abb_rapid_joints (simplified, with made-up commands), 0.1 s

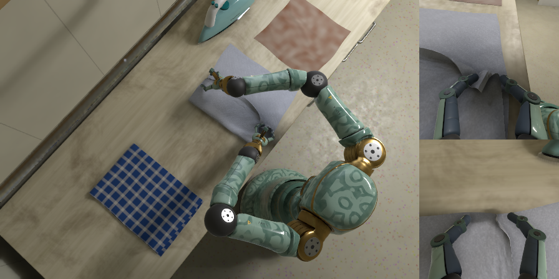R joints 101 24 -95 71 57 -58 147, 630 -85 18, 72 1 -70, 2 -100 1, 45, tips 0 -28 96, 0 28 97. L joints 127 28 -127 123 130 -3 60, 346 -78 17, 6 -82 -56, -100 -7 0, 25, tips 0 18 96, 0 -18 96. Torso joints 272. Camera 324 270 1110, 14 -17 -98, -77 -63 0
T_ROB_R: MoveAbsJ [101.2,23.8,-94.8,71.1,56.5,-58.3,147.3], v10, fine, tool0;
T_ROB_R: g_MoveTo 45.1;
T_ROB_R: Set_thumb [0.0,-28.2,96.4];
T_ROB_R: Set_index [0.0,27.8,97.0];
T_ROB_L: MoveAbsJ [126.8,27.9,-127.1,123.3,129.5,-3.0,60.4], v10, fine, tool0;
T_ROB_L: g_MoveTo 25.4;
T_ROB_L: Set_thumb [0.0,18.3,96.4];
T_ROB_L: Set_index [0.0,-18.0,96.5];
Set_torso [271.7];

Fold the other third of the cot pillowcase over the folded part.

T_ROB_R: MoveAbsJ [104.2,23.8,-95.2,71.2,59.5,-59.6,146.0], v150, fine, tool0;
T_ROB_R: Set_index [0.0,27.7,97.0];
T_ROB_L: MoveAbsJ [128.2,23.9,-126.4,121.6,131.0,-1.9,62.5], v200, fine, tool0;
T_ROB_L: g_MoveTo 25.3;
T_ROB_L: Set_thumb [0.0,18.5,96.4];
